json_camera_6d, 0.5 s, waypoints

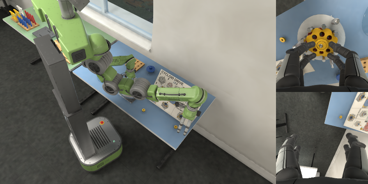R 276 172 1199, -4 63 78, 44 -69 57, 126, tips 18 -74 147, 18 74 147, -18 74 147, -18 -74 147. L -64 -78 1751, -2 64 77, -46 -69 56, 35, tips 20 25 146, 18 -26 146, -18 -24 146, -18 24 146. Base. Camera 1462, 4 -62 -78
{"right": {"position": [0.276, 0.172, 1.199], "rotation": [-0.897, -0.365, 0.249, 0.440, -0.690, 0.575], "gripper": 0.126, "thumb": [0.018, -0.074, 0.147], "index": [0.018, 0.074, 0.147], "middle": [-0.018, 0.074, 0.147], "ring": [-0.018, -0.074, 0.147]}, "left": {"position": [-0.064, -0.078, 1.751], "rotation": [-0.888, 0.344, -0.305, -0.460, -0.689, 0.561], "gripper": 0.035, "thumb": [0.020, 0.025, 0.146], "index": [0.018, -0.026, 0.146], "middle": [-0.018, -0.024, 0.146], "ring": [-0.018, 0.024, 0.146]}, "base": [0.000, 0.000, 0.000]}

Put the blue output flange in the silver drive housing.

{"right": {"position": [0.276, 0.172, 1.199], "rotation": [-0.897, -0.364, 0.250, 0.440, -0.690, 0.574], "gripper": 0.126, "thumb": [0.018, -0.074, 0.147], "index": [0.018, 0.074, 0.147], "middle": [-0.018, 0.074, 0.147], "ring": [-0.018, -0.074, 0.147]}, "left": {"position": [-0.052, -0.171, 1.779], "rotation": [-0.888, 0.344, -0.306, -0.459, -0.694, 0.555], "gripper": 0.038, "thumb": [0.019, 0.027, 0.147], "index": [0.018, -0.027, 0.146], "middle": [-0.018, -0.027, 0.146], "ring": [-0.018, 0.027, 0.147]}, "base": [0.000, 0.000, 0.000]}
